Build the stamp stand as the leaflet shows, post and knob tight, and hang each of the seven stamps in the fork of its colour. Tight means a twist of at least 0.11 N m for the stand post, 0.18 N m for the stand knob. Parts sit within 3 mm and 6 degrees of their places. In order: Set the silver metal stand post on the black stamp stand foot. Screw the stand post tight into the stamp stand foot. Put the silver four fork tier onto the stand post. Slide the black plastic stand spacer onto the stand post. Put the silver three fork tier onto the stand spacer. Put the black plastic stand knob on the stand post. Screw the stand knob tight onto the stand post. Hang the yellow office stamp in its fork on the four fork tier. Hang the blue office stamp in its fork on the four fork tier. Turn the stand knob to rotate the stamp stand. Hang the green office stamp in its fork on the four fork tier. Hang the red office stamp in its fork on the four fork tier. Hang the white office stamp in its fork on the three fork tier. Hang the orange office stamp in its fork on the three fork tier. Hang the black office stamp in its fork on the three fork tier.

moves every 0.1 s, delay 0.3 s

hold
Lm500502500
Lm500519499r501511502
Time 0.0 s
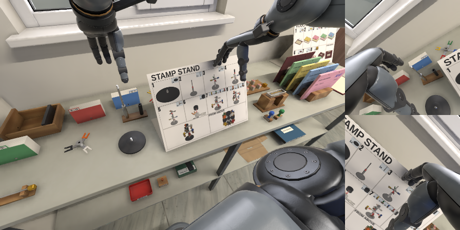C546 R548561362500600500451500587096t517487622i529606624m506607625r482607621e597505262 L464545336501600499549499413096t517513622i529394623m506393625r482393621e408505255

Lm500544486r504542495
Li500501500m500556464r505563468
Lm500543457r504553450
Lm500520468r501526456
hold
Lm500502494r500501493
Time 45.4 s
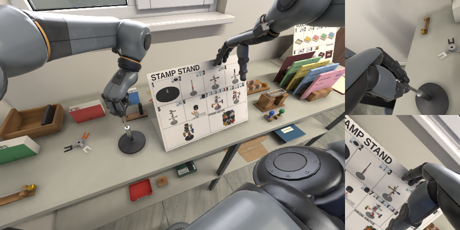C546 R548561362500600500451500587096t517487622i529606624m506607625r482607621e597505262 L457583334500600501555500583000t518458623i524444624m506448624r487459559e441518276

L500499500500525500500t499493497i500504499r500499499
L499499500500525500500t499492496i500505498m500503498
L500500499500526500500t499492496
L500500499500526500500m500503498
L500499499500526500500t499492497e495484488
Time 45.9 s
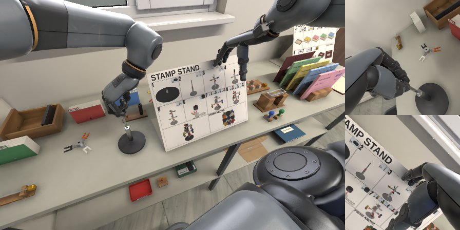C546 R548561362500600500451500587096t517487622i529606624m506607625r482607621e597505262 L457583334500600500588500547000t519457623i524445624m506449623r486458557e442509272

L500499499500526500500t499494498m500502499
L499499499500525500500t498496499i500502500m500501500
L500499500500526500500t498494498i500503499
L500499500499526500500t499492497i500504499m500502499
L499500499499526500500t498494498i500503499
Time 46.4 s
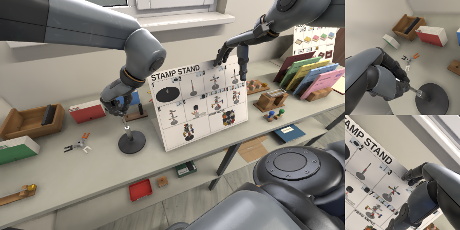C546 R548561362500600500451500587096t517487622i529606624m506607625r482607621e597505262 L457583334500600500600500499000t520456622i524446624m506450623r486457557e438500266

L499500500500525499500t499492497i500504499
L500499500500526499500t498494498i500503499e483493486
L499499500500526500500t499492497
L499500499500526500500t499491497i500504498m500503499
L499500499500525500500
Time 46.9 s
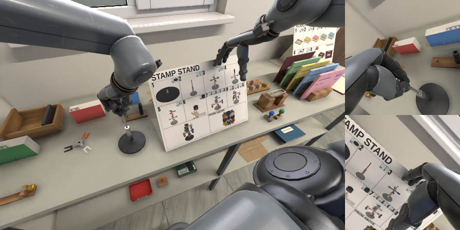C546 R548561362500600500451500587096t517487622i529606624m506607625r482607621e597505262 L458583334500600499587500451000t520457622i524446624m506450623r486457557e429496259

L499499500500525500500
L499500500500526499500
L498500500500526499500
L499500500500526499500
L499500500500526499500e476511490
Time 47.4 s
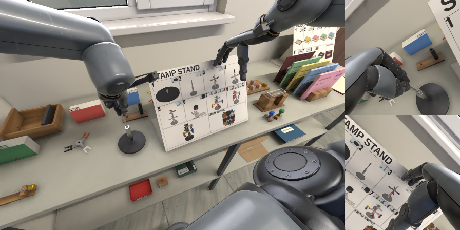C546 R548561362500600500451500587096t517487622i529606624m506607625r482607621e597505262 L458582334499600499553500415000t520456623i524446624m506450623r486457557e418495253

L499499500500525500500
L499500500499526500500
L500500501499525499500
L499500501500520499500
L499500501500515499500
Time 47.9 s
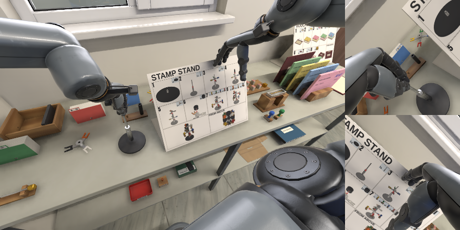C546 R548561362500600500451500587096t517487622i529606624m506607625r482607621e597505262 L458583333499600500506500400000t520456623i524445624m506451623r486457557e405500247

hold
L501499501499502499500
hold
hold
hold
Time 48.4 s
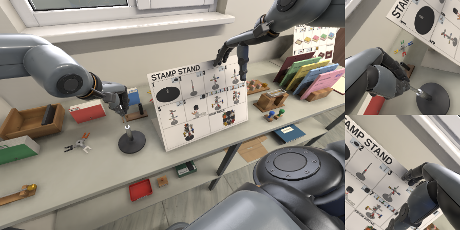C546 R548561362500600500451500587096t517487622i529606624m506607625r482607621e597505262 L458583333499600500473499404000t520456623i524446624m506451623r486457557e395509245

Lt498499498i500500499m500497499r500501502
Lt497510500i501492500m500488501r500502506
Lt497518501i501487501m500485501r500501506
Lt497519502i501488501m500482502r500501506
Lr500501505
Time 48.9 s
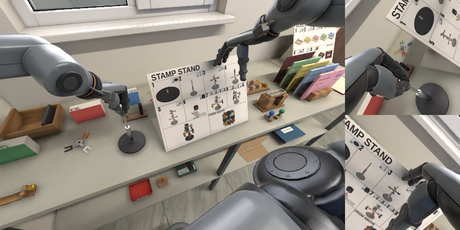C546 R548561362500600500451500587096t517487622i529606624m506607625r482607621e597505262 L458583333500600499473499404000t520456622i524445624m506450622r487458558e395510245

Lt500505500m500495501
Lt500501500
L500501500500498500500
L500501500500491500500i500501500
L501500500500481501500
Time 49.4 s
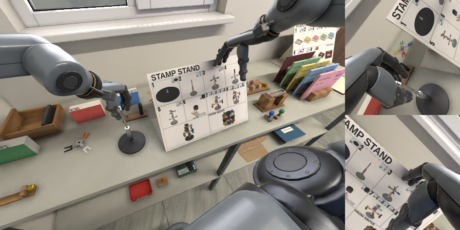C546 R548561362500600500451500587096t517487622i529606624m506607625r482607621e597505262 L458582333500600499473499404027t517475624i525431625m506431625r487460566e395510245

L502500500500470501500e532470506
L502500500500461500500
L502499501501457501500
L501499502501456501500
L501500502500456501500e544490520
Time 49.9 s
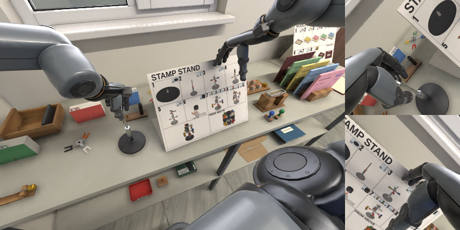C546 R548561362500600500451500587096t517487622i529606624m506607625r482607621e597505262 L458583333500600498508498400027t517475624i525432625m506431625r487460566e403502247

L500500501500456501500
L501499501500456501500
L500500502500456501500
L500501502500457500500
L500501502500457500500e527516521
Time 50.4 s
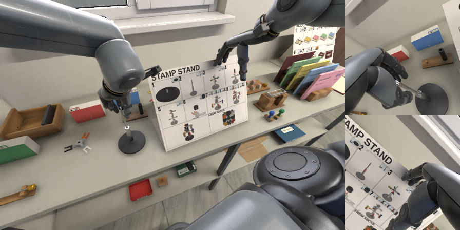C546 R548561362500600500451500587096t517487622i529606624m506607625r482607621e597505262 L458582334500600500579499439027t517475624i525432625m506432625r487460566e425494256

L499500502500457501500
L500500501500457501500
L499501501500457500500
L498501501500457500500
L498500501500457500500
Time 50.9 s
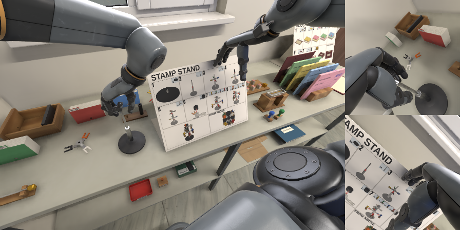C546 R548561362500600500451500587096t517487622i529606624m506607625r482607621e597505262 L457582335500600500598500518027t517475624i525432625m506432625r487460566e440502267

L498500500500458500500
L498501500501458500500
L498501500501459500500e493520507
L498500500500466500500
L499500499500476500500e494506502
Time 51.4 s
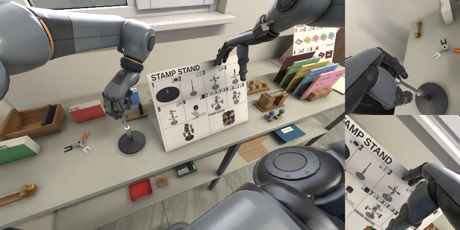C546 R548561362500600500451500587096t517487622i529606624m506607625r482607621e597505262 L457582335499600500554500584027t517475624i525432625m506432625r487460566e442518276

L499500498500487500500
hold
L499500499
hold
hold
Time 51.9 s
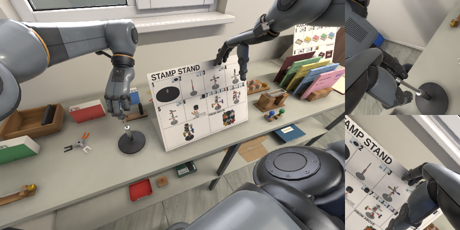C546 R548561362500600500451500587096t517487622i529606624m506607625r482607621e597505262 L456582334499600500509500600027t517475624i525432625m506432625r487460566e439523279

hold
L500500499500500501500t500495500i500505500m500505500
hold
Lt500495500i500505500m500506500
Lt500495500i500505500m500506500
Lt500496500i500505500m500506500
Lt500495500i499505500m500506500
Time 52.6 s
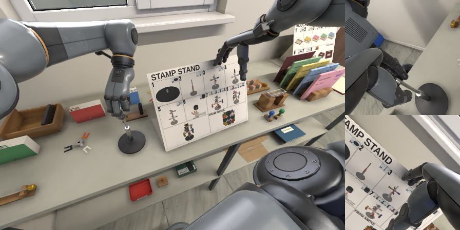C546 R548561362500600500451500587096t517487622i529606624m506607625r482607621e597505262 L456582334498600500510500600020t517472624i525436625m506435625r487460566e439523278

Lt500495500i499506500m500506500
Lt500495500i499506500m500506500
Lt500495500i500501500m500506500
Lt500495500m500504499
L500500501i500501499
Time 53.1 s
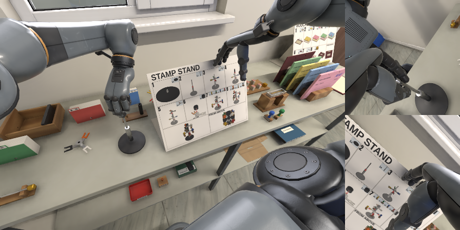C546 R548561362500600500451500587096t517487622i529606624m506607625r482607621e597505262 L456582334498600500510500600006t517465624i524442625m506443625r487460566e439523278

Lt500497499i499506499m500504498
L500500501500503500500t501493497i499509498m500506497r500500498
L500499500500508500500t501491496i499511497m500507497r500500497
L501499500500515500500t501491496i499509497m500506497
L501499501500521500500t501490496i499509496m500506497r500500497
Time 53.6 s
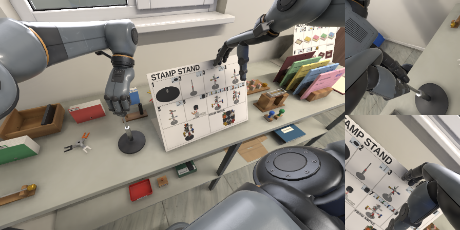C546 R548561362500600500451500587096t517487622i529606624m506607625r482607621e597505262 L456582334498600500510500600000t517460624i524443625m506447625r487460566e439523278

L501499501499525500500t501492497i499508497m500504498r500500497
L501499500499526500500t501491497m500505498
L501499500500526500500t501495499i500504499m500503499r500500497e501487495
L501499499500526499500
L501499499500526499500t500494498i500504499m500503498r500499497
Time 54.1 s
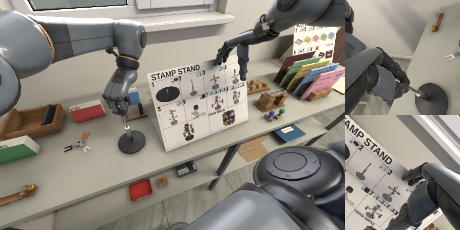C546 R548561362500600500451500587096t517487622i529606624m506607625r482607621e597505262 L456583334499600500540501592000t517458622i524449624m506451624r487460562e442520278

L501499500500526500500t500492497i500505498m500504498
L501499500500526500500t500493497m500502498
L501499499500526500500t500495498i500504498m500502499r500499499
L500499499500526500500i500503499
L500499499499526500500t500495498i500504499r500499499
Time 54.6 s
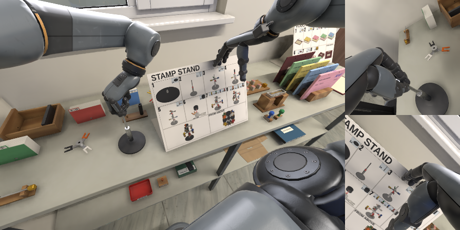C546 R548561362500600500451500587096t517487622i529606624m506607625r482607621e597505262 L457583335500600500579500561000t518457623i524449625m506452624r487459558e442513274

L500499499499525500500t500494498m500502499r500499499e497484488
L500499499500525500500
L500499499500526500500i500505498
L500499499500526500500m500502499
L499499499500526500500t500493498
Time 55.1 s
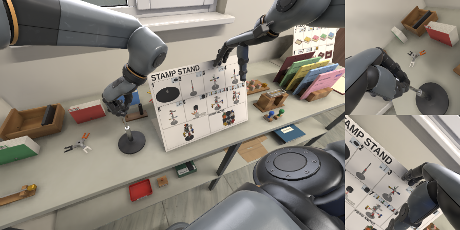C546 R548561362500600500451500587096t517487622i529606624m506607625r482607621e597505262 L458583334500600499599500515000t518457622i524449625m506453623r487458557e440504268

L499499499500526500500
L500499499499526500500t500492497i500505498m500502499
L500499500499526500500
L499499500500525499500i499506498m500503499
L499499499500525499500e481495486
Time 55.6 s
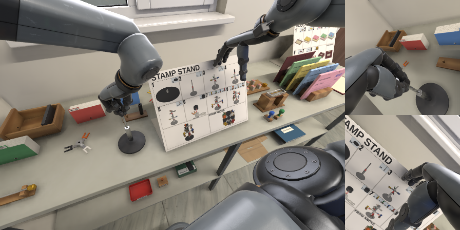C546 R548561362500600500451500587096t517487622i529606624m506607625r482607621e597505262 L458583334499600500594501466000t518456623i524449624m506453623r486457556e433497262

L499499499500526500500m500503498
L499499499500526500500
L499500499500526500500
L499500499500526499500m500502499
L499499499499526499500t500494498i500504498m500501499
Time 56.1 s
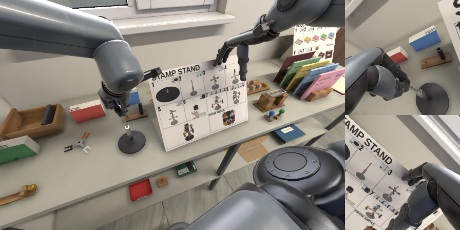C546 R548561362500600500451500587096t517487622i529606624m506607625r482607621e597505262 L458582333499600499566500425000t518456622i524449625m506454623r486457556e423494255

L499499500499526500500t500493497i500505498m500502499e476509489
L499499500500525500500t500492497
L500499500500525499500
L500500500500526499500
L499500500499526499500
